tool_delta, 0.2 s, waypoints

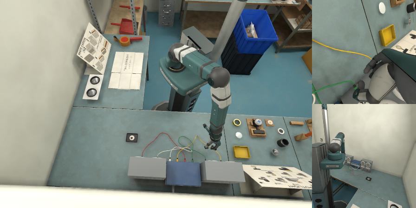R 376 1155 252, -42 79 -45, 88 48 2, 13, tips 18 27 107, 17 66 108, 7 44 74. Base. Camera 1267, 1 88 47, 100 -1 0

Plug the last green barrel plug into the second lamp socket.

R518486474500501499501t501499500i500501500m500500500 B500500500
